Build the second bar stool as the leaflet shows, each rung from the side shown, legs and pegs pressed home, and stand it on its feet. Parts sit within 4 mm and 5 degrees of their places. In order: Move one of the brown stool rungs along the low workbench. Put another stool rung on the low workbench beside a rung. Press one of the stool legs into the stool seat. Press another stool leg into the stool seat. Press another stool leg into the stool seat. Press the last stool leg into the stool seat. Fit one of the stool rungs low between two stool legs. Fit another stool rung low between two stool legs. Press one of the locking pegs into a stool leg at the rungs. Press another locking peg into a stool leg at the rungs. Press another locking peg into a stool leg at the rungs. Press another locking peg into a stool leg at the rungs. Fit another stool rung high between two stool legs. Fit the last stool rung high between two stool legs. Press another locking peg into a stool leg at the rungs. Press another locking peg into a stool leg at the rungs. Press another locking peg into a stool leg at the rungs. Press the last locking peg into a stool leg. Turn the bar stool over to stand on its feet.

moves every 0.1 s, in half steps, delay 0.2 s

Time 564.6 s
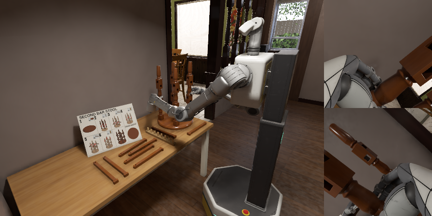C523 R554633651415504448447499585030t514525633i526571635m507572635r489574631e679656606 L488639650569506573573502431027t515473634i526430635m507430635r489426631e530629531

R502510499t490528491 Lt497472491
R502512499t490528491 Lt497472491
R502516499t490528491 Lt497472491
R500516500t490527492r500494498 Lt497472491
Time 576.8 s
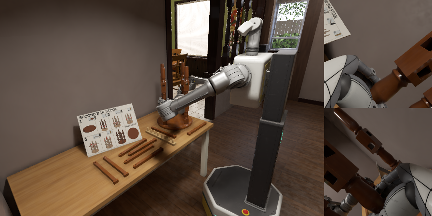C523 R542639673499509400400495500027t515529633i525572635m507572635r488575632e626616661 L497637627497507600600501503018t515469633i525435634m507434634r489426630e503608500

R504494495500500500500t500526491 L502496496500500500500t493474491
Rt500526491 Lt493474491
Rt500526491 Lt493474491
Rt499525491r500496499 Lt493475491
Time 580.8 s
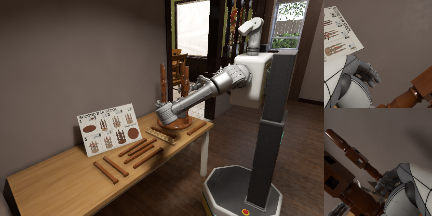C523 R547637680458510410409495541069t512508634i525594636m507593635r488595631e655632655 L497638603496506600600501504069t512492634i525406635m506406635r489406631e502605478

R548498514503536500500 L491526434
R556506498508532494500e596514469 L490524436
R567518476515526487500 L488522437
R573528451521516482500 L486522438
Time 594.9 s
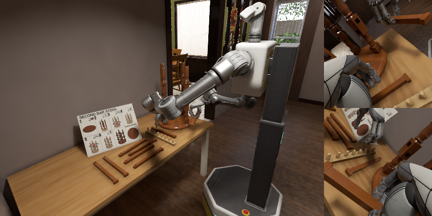C523 R556662590500600501404500528014t516533634i525564635m506564635r488563631e660641605 L490668575500600500435500424069t512492634i525406635m506406635r489406631e507597482

R471450474498470501500t502530489e440486540
R469452475498472501500t502530489e438482548
R473460483500476500500t502530489
R480468493500480500500t502530489
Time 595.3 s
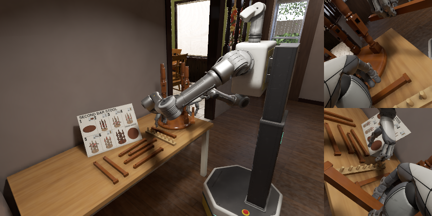C523 R550653584500600501400500507014t516533634i525564635m506564635r488563631e648638612 L490668575500600500435500424069t512492634i525406635m506406635r489406631e507597482

R492480509498488501500t502530489
R500490520t502530489
R505496516t502530489
R503498508t502530489
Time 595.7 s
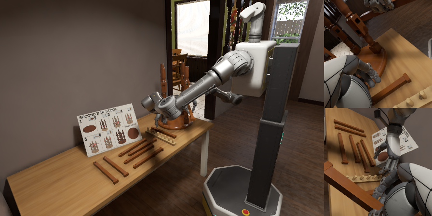C523 R546647583500600501400500495014t516533634i525564635m506564635r488563631e643636617 L490668575500600500435500424069t512492634i525406635m506406635r489406631e507597482

Rt501530489
R503500500t501530488
Rt501530488
Rt501530488
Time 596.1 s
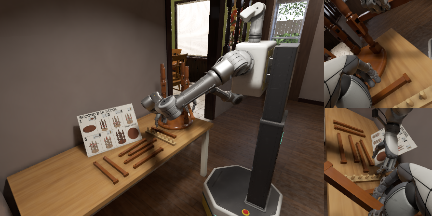C523 R546647585500600500400500496014t516533634i525564635m506564635r488563631e643636617 L490668575500600500435500424069t512492634i525406635m506406635r489406631e507597482

R501498504499498498500t501530489
R499498508499496496500t501529489
R496500511500494493500t501529488
R496500511t501530488
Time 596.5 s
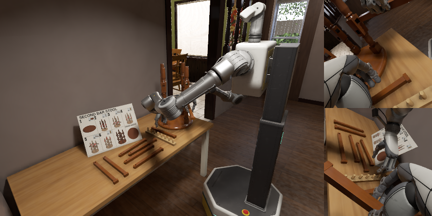C523 R546647586501600500400501494014t516533634i525564635m506564635r488563631e643635618 L490668575500600500435500424069t512492634i525406635m506406635r489406631e507597482

R497498510499498498500t501530488
R501498504499498498500t501529489
Rt501529489
Rt501529489
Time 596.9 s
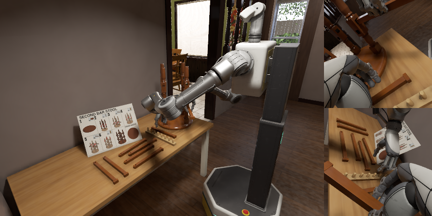C523 R545648587504600500400504492014t516533634i525564635m506564635r488563631e641634620 L490668575500600500435500424069t512492634i525406635m506406635r489406631e507597482

Rt501529489
R503498500t501529488
R504496502501502504500t501529488
R505496506t500529489
R504496509t500529489r501496499
R503496510t500529489
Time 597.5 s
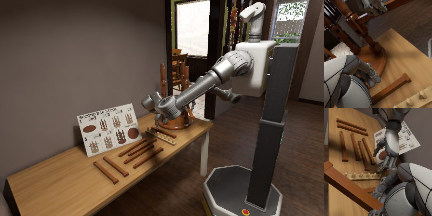C523 R545647588503600500400503492014t516533634i525564635m506564635r488563631e642635620 L490668575500600500435500424069t512492634i525406635m506406635r489406631e507597482

R501498512t500529489
R501498512t500529489r500495498
R503498510t500529489
R504498512t500529489
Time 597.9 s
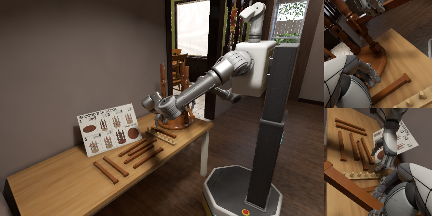C523 R545647590503600500400503492014t516533634i525564635m506564635r489563632e642634621 L490668575500600500435500424069t512492634i525406635m506406635r489406631e507597482

R504498512t500529489
R504498512t500529489
R502498513t500529489
R502498513t500529489
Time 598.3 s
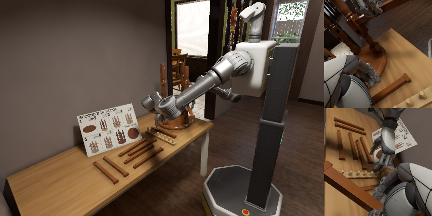C523 R546647592503600500400503492014t516533634i525563635m506564635r489563631e643634623 L490668575500600500435500424069t512492634i525406635m506406635r489406631e507597482

R502498513t500529489
R502498513t500529489
R502500513t500529489
R501500512t500529489i497482493
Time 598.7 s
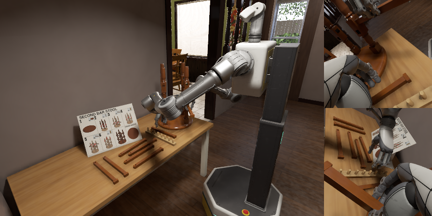C523 R545647595503600500400503492014t516533634i525563635m506564635r489563631e644633624 L490668575500600500435500424069t512492634i525406635m506406635r489406631e507597482

R501498512t500529489
R501498512t500529489
R501498512t500529489
R501498512t500529489
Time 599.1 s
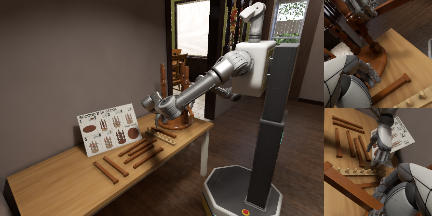C523 R545647597503600500400503492014t516533634i524563636m506564635r489563631e644633626 L490668575500600500435500424069t512492634i525406635m506406635r489406631e507597482

R504498512t500529489
R504498512t499529489
R502498513t499529489
R502498513t499529489
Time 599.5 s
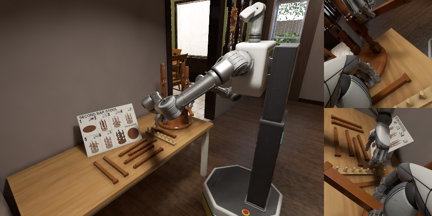C523 R545647600503600500400503492014t516533634i524563636m506564635r489563631e645632627 L490668575500600500435500424069t512492634i525406635m506406635r489406631e507597482

R502498513t499529489
R502498513t499529489
R502498513t499529489
R502498513t499529489
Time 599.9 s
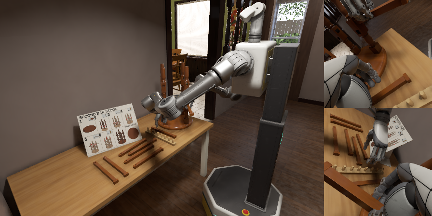C523 R545647603503600500400503492014t516533634i524563636m506564635r489563631e645632629 L490668575500600500435500424069t512492634i525406635m506406635r489406631e507597482

R502498513t499529489i498482492
R502500513t499529489
R504500512t499529489
Rt499529489
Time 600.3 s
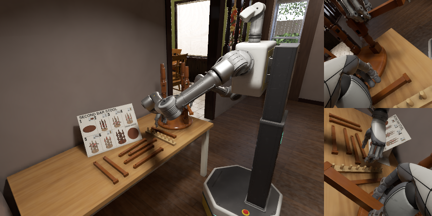C523 R545648606503600500400503492014t516533634i525563635m506564635r489563631e646631630 L490668575500600500435500424069t512492634i525406635m506406635r489406631e507597482

R502498503t499529489
Rt499529489
Rt499529489
Rt499524492i497486495m500494498r500496499
